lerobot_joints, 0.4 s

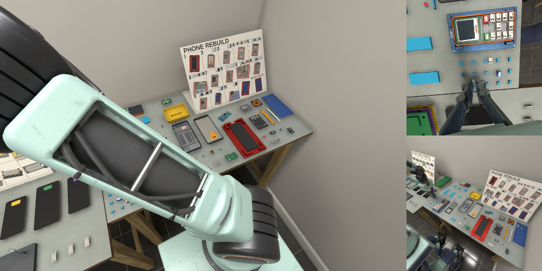R joints -57 37 -25 112 25 36 -83, 392 273 28, 0 0 -100, -99 -16 0, 9. Torso joints 330. Base. Camera -12 102 659, 55 -28 -78, -45 -89 0
{"j1.pos": -57.3, "j2.pos": 37.2, "j3.pos": -24.8, "j4.pos": 112.1, "j5.pos": 25.3, "j6.pos": 35.9, "j7.pos": -82.7, "grip.pos": 7, "t1.pos": 329.7, "forward.pos": 0.0, "left.pos": 0.0, "turn_left.pos": 0.0}

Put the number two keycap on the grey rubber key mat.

{"j1.pos": -58.0, "j2.pos": 31.8, "j3.pos": -26.8, "j4.pos": 114.7, "j5.pos": 22.6, "j6.pos": 38.5, "j7.pos": -81.2, "grip.pos": 6, "t1.pos": 329.6, "forward.pos": -0.1, "left.pos": 0.1, "turn_left.pos": 0.0}
